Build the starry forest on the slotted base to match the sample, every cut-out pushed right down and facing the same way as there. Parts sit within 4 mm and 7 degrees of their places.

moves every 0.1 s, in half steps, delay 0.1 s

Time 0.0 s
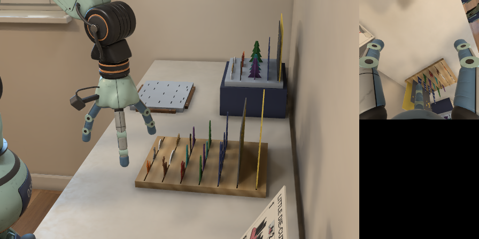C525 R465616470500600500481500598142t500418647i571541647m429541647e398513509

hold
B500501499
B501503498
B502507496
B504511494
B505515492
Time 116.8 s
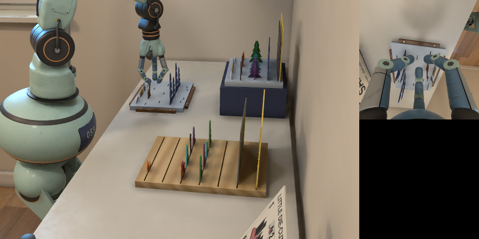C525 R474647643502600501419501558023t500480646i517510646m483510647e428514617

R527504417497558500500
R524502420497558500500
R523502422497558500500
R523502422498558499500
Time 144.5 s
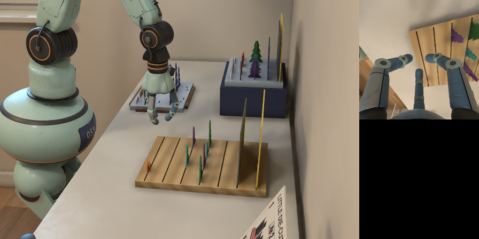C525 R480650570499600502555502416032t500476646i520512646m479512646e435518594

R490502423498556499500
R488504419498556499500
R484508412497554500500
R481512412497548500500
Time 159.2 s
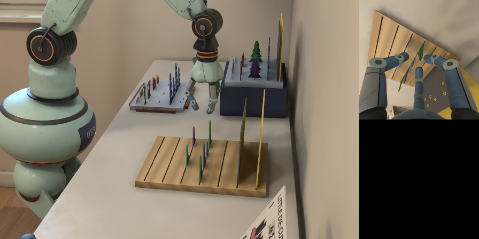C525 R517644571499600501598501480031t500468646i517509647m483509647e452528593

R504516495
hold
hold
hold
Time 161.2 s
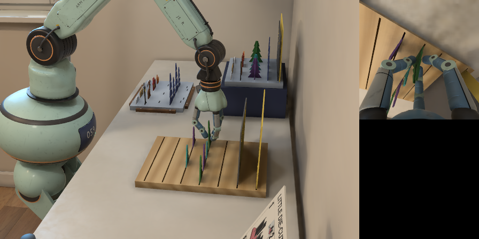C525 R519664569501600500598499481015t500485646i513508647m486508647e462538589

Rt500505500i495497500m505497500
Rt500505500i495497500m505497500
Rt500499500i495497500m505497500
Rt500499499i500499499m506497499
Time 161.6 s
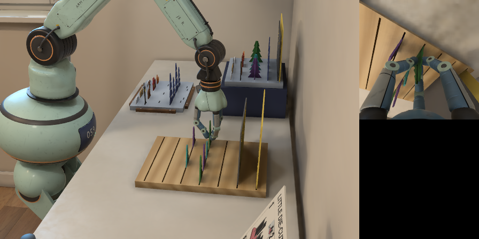C525 R519664569501600500598499481005t500489647i508506648m491506648e462538589

Rt500507496i493495495m507495495
Rt500518491i481489486m517490487
Rt500525485i472484476m526484476
Rt500525485i471483475m528483475
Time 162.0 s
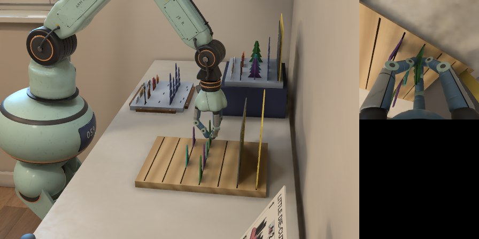C525 R519664569501600500598499481000t500490646i506504646m495504646e462538589

Rt500524485m527483475
R500494500
R500488500
R500482500
R500478500
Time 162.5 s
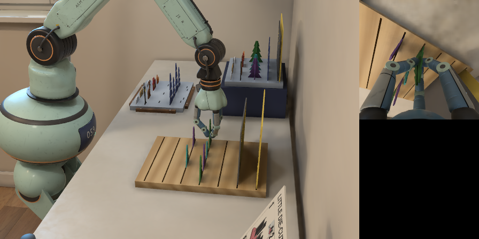C525 R519663569501600500598499481000t500491646i505504645m495504646e462537590

R500476500
R502478501
R502486501
R500496500
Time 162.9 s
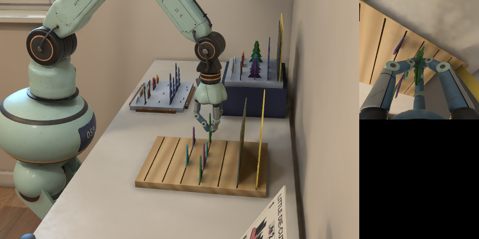C525 R519658569501600500598499481000t500491646i505504645m495504646e459535590

hold
hold
R497482503
R492464509
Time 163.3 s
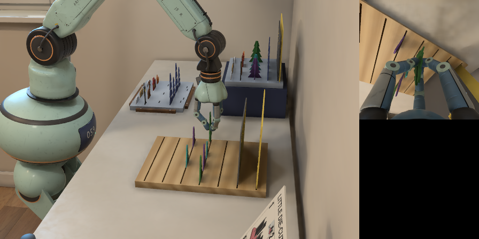C525 R519657569501600500598499481000t500491646i505504645m495504646e459535590

R478454523
R462452541
R447460558
R437472573
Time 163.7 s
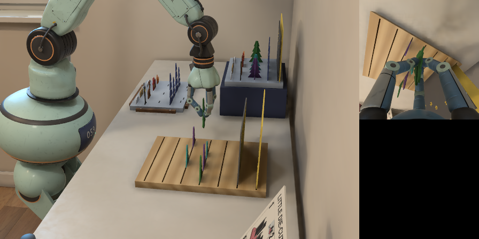C525 R512647576501600500598499481000t500491646i505504645m495504646e452527594

R436484580500498503500
R438492587
R445496588
R448496590
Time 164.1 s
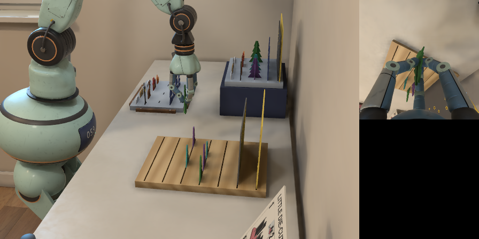C525 R499644594501600499598499482000t500491646i505504645m495504646e440519603

R453498591
R453500594
R457498598500500500500
R462498602
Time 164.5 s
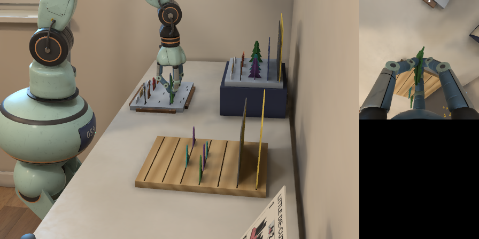C525 R488643614501600499598499482000t500491646i505504645m495504646e432515609

R468498602
R472498603500500503500
R475498605
R480498609
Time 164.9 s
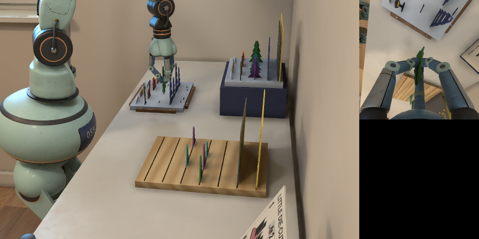C525 R481643636500600497598499482000t500491646i505504645m495504646e429514615

R488498609
R494498608
R498498609
R502498610
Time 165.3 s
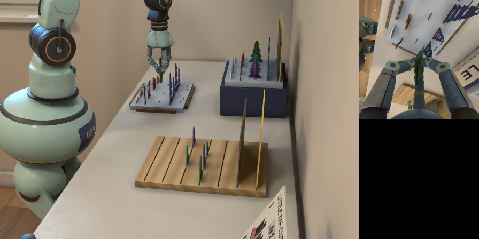C525 R479642660500600497598499482000t500491646i505504645m495504646e432516623

R507498612
R511500613
R513508607
R514520600500500500500
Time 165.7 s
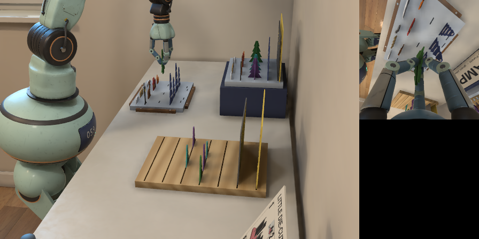C525 R480642684500600497598500482000t500491646i505504645m495504646e437521635

R515536584
R513552564
R510560538
R506558518
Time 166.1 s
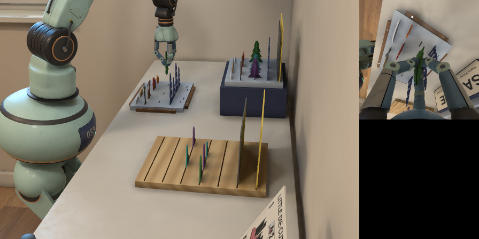C525 R483651700500600496598500482000t500491646i505504645m495504646e443530649

R503548505
R502534501
R501518498
hold
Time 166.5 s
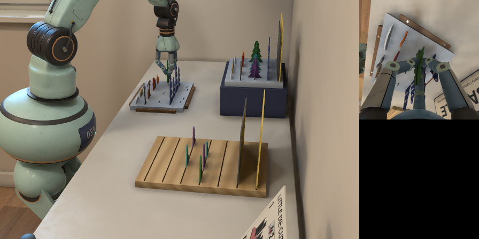C525 R484660702500600497598500482000t500491646i505504645m495504646e447536654

R500500500
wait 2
R498502499
R498504496502498501500
R498504496
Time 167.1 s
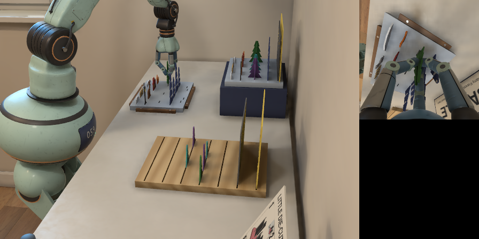C525 R484661701500600497598500482000t500491646i505504645m495504646e447536654

R498504499
R500506500
R500508500
R500506500
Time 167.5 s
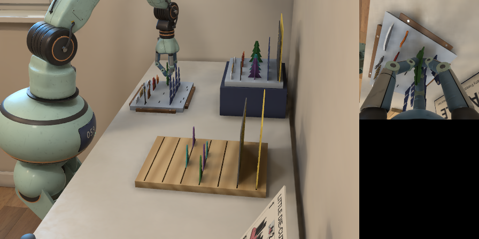C525 R484662701499600498598500483000t500491646i505504645m495504646e448536654

hold
hold
R500506500
R500512500
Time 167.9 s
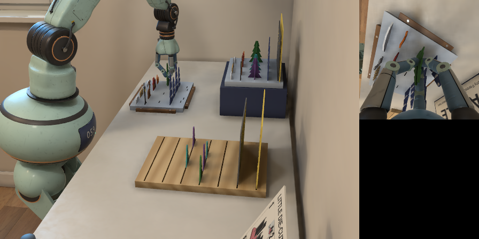C525 R484662701499600498598500483000t500491646i505504645m495504646e448537654

R500516500
R498514499
R498508499
hold
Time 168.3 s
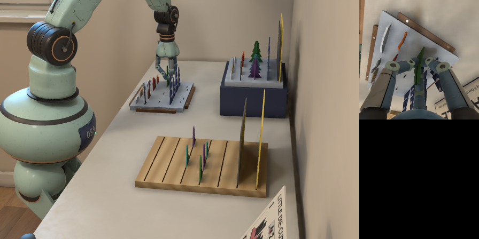C525 R484665701499600498598500483000t500491646i505504645m495504646e449538655

hold
Rt500512493i485490489m515491489
R499502502t500500499i499500500m501500500
R500500500t500498500i502501500m498501500
R500496500t500497500i503502500m497502500
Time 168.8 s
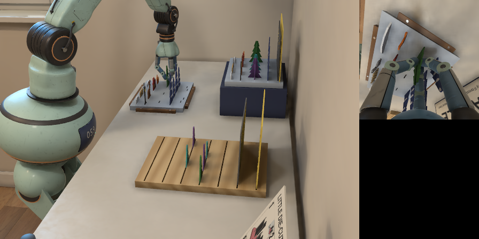C525 R483665701499600498598500483002t500490646i506505646m494505646e449538655

R500480500t500491500i509504500m491505500
R500460500t500489500i509504500m491504500
R498436499t500494500
R498420496m496501500
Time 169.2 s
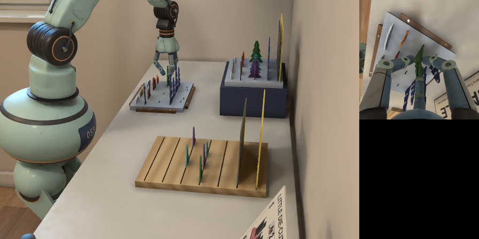C525 R484659701499600498598500483020t500480646i514509646m486509646e447536654

R502418486i502501501
R505424473
R509440447
R513456424
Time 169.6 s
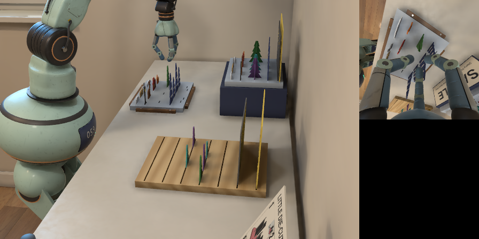C525 R484641696500600498599500483024t500480646i517510647m483510646e441527645

R517474404
R519490392
R519502392
R521508394
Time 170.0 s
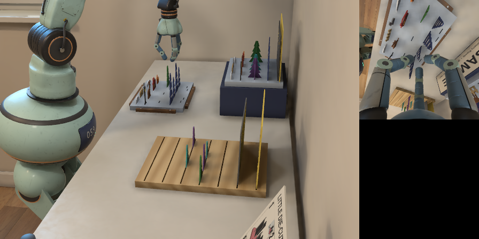C525 R488637675499600499598500483024t500480646i517510647m483510646e437520633

R522510392
R522508392
R520506391498502499500
R520504391
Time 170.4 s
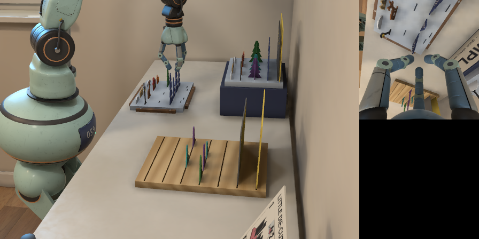C525 R492639651499600499598501482024t500480646i517510647m483510646e436518623

R520504391
R520504391
R521504394500500500500
R522506392
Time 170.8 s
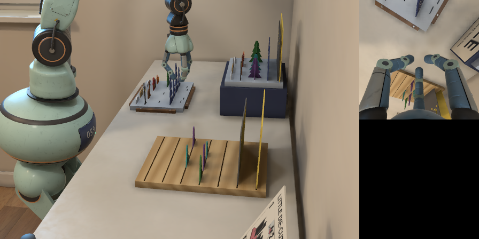C525 R496639627499600499598500482024t500480646i517510647m483510646e435516615

R522508395
R520510391
R520508388
R522504389
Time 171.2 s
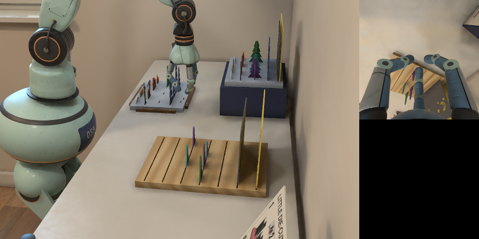C525 R500641604499600500598501482024t500480646i517510647m483510646e438518607

R522504389
R523502391
R522502389
R519504389498500499500
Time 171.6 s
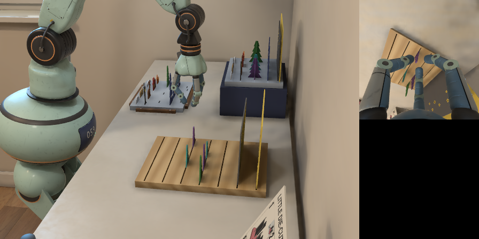C525 R505641580500600500598500482024t500480646i517510647m483510646e442520599

R519506389
R522506392
R522508395
R520510401
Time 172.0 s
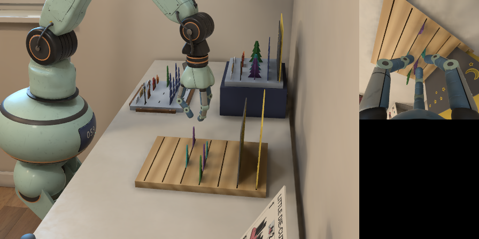C525 R509642555500600500598500482024t500480646i517510647m483510646e448526589

R515518418
R512530437
R509534463498502499500
R506532481
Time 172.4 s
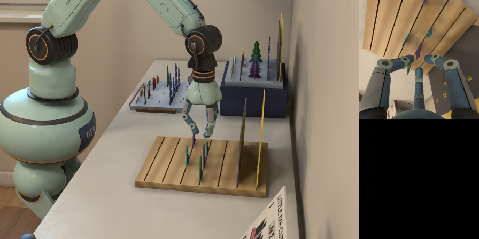C525 R512647539500600500598500482024t500480646i517510647m483510646e453533579

R502520494
hold
R499500502500500500500
hold
R500502500
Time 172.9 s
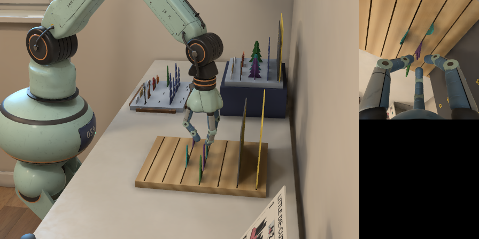C525 R512651538500600500598500481024t500480646i517510647m483510646e455536577

R500510500
R500522500
R500534500
R500540500
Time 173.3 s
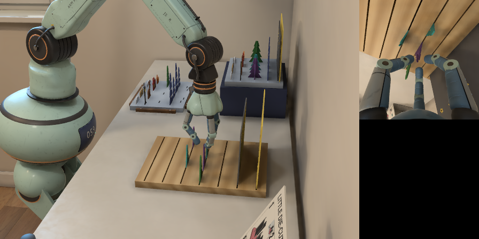C525 R512654538500600500598500481024t500480646i517510647m483510646e456537577

R500542500
R500542503
R502534501
R500524500
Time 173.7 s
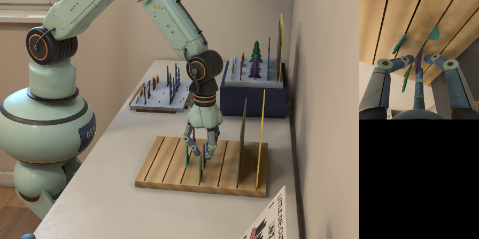C525 R512663538500600500598500481024t500480646i517510647m483510646e459541575

R500512500
hold
hold
Rt500504501i495497500m503498501
hold
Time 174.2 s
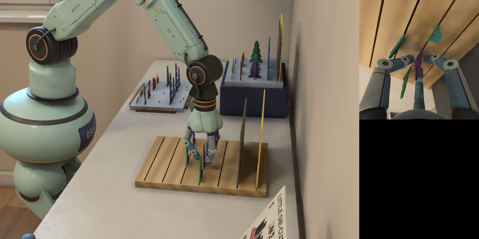C525 R513665538500600500598500481024t500480646i517510647m483510646e460543574

Rt500504500i495496499m504498500
Rt500506500i495496500m505497500
Ri495497500m505497500
Rt500505500i495497500m505497500
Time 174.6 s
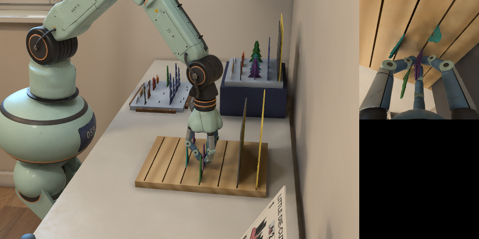C525 R513665538500600500598500481011t500486647i511506647m488507647e460543574

Rt500506500i495497500m505497500
Rt500501499i499499499m505497499
Rt500502499i498498499m502498499
R500494500t500512494i486491491m512492492
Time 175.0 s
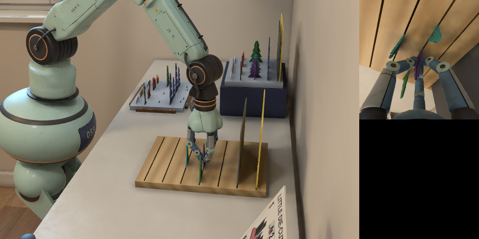C525 R513665538500600500598500481004t500488647i508505647m493505647e460543574

R500488500t500521488i476485482m522486483
R500480500t500526482i470482473m529482474
R500476500t500525483
R498476499
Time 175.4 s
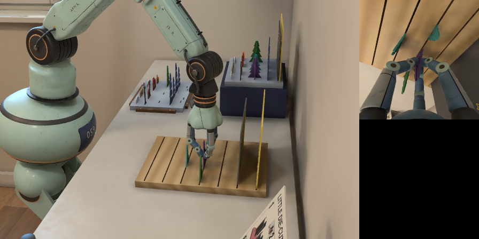C525 R513662538500600500598500481000t500491646i505504646m494504646e459542574

R498482499t500524484
R500488500
hold
hold
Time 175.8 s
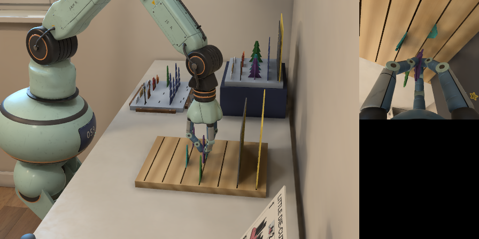C525 R512659538500600500598500481000t500491646i505504646m494504646e458540575

hold
R496484507
R491468516
R483464535
R476470556
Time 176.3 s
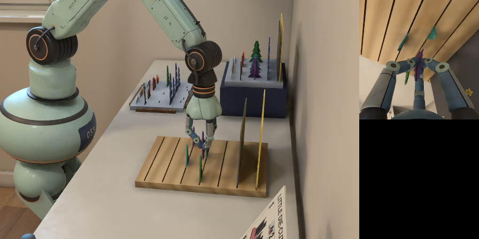C525 R511655539500600500598500481000t500491646i505504646m494504646e456537577

R467480575502498501500
R460488589
R460490598
R464490603
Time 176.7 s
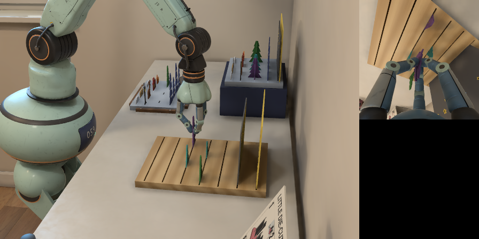C525 R505651555500600500598500482000t500491646i505504646m494504646e450528586

R464492603
R462492602
R462492599
R461492601
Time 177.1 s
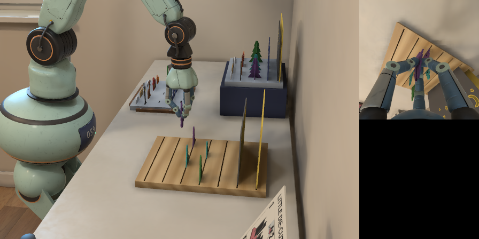C525 R496649578500600500598500482000t500491646i504504646m495504646e442521597

R464494603
R468494604502498501500
R472496603
R472496603502500501500
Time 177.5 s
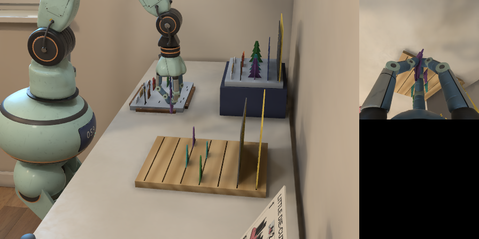C525 R488647601500600499598500483000t500491646i504504646m495504646e435516606

R473494601
R472492603502500501500
R476492604
R479494604
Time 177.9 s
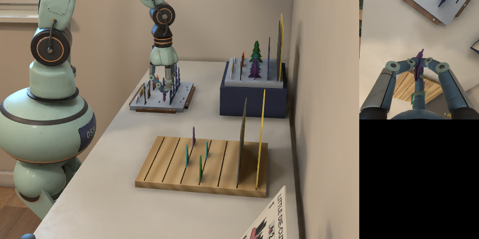C525 R482646623500600499598500483000t500491646i504504646m495504646e431514612

R482502606
R485512606
R487526595
R490542576
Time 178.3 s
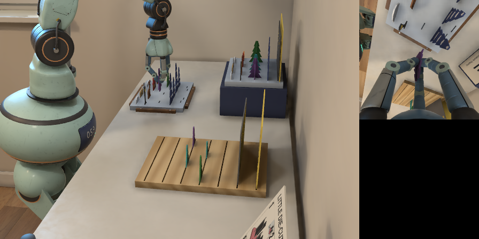C525 R478646646499600499598500483000t500491646i504504646m495504646e432515620

R494552553502498501500
R498556530
R500550513
R500536503
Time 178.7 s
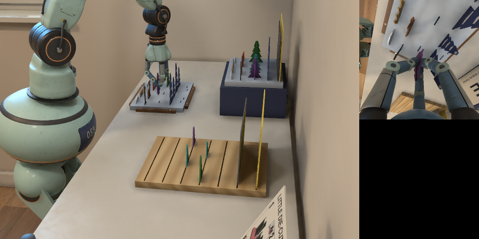C525 R476657658499600499599501483000t500491646i504504646m495504646e440521629

R501518498
R501506498
hold
hold
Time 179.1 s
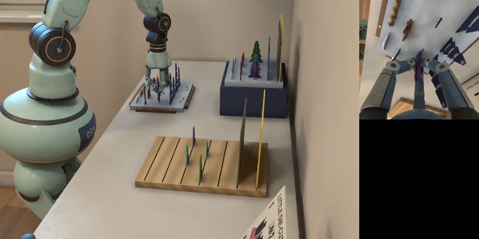C525 R476662658499600499599501483000t500491646i504504646m495504646e444523631

R500502500
R500506500
R500508500
R500510500
hold
